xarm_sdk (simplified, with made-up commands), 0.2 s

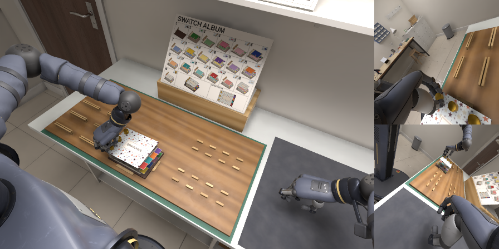R 465 -434 115, 0 0 -100, 0 100 0, 17, tips 17 24 107, 17 69 107, 6 43 74, -10 40 66, -21 39 60. L 362 213 89, 0 0 -100, 81 -58 0, 14, tips 16 -31 125, 24 -59 125, 6 -61 126, -10 -43 56, -22 -41 51. Base. Camera 92 -241 748, 58 29 -76, 48 -87 3
right.set_servo_cartesian([465.3, -433.5, 114.5, 179.9, -0.1, -179.9])
right.set_gripper_position(153)
right.move_thumb(16.7, 23.9, 106.6)
right.move_index(17.1, 69.1, 107.4)
right.move_middle(6.4, 43.2, 74.0)
right.move_ring(-9.8, 40.2, 66.2)
right.move_little(-21.5, 39.1, 59.5)
left.set_servo_cartesian([361.7, 212.8, 89.1, 179.8, 0.0, 54.4])
left.set_gripper_position(124)
left.move_thumb(16.1, -30.8, 125.3)
left.move_index(24.1, -58.8, 125.5)
left.move_middle(5.9, -60.7, 125.5)
left.move_ring(-10.3, -42.9, 55.8)
left.move_little(-21.8, -41.4, 50.9)
base.move(0.0, 0.0, 0.0)

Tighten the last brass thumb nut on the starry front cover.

right.set_servo_cartesian([465.0, -433.6, 114.6, 179.8, -0.1, -179.9])
right.set_gripper_position(154)
right.move_thumb(16.6, 23.3, 106.6)
right.move_middle(6.4, 43.4, 73.5)
right.move_ring(-9.8, 40.2, 65.5)
right.move_little(-21.1, 39.2, 58.8)
left.set_servo_cartesian([361.9, 212.7, 92.1, 179.8, 0.0, 65.4])
left.set_gripper_position(170)
left.move_thumb(15.1, -28.8, 125.3)
left.move_index(24.1, -62.8, 125.5)
left.move_middle(5.9, -65.7, 125.6)
left.move_ring(-10.1, -42.4, 55.8)
left.move_little(-21.4, -41.3, 50.8)
